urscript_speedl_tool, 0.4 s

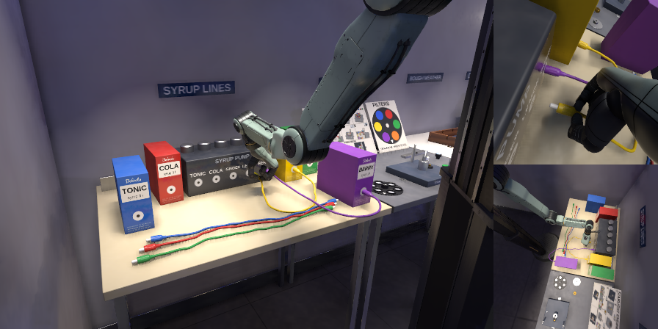R 45 464 1131, -27 96 9, 95 25 21, 0, tips 20 43 128, 25 65 131, 8 54 75, -14 52 68. Base. Camera 1364, 0 33 94, 100 1 0

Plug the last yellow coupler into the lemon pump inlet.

speedl(in_tool([0.009, 0.002, 0.013, -0.04, 0.02, -0.05]), a=5)
rq_move(255)
set_thumb([-0.005, -0.023, 0.013])
set_index([-0.005, 0.020, 0.013])
set_middle([0.000, 0.003, -0.004])
set_ring([0.000, 0.000, -0.005])
set_base([0.000, 0.000, 0.000])
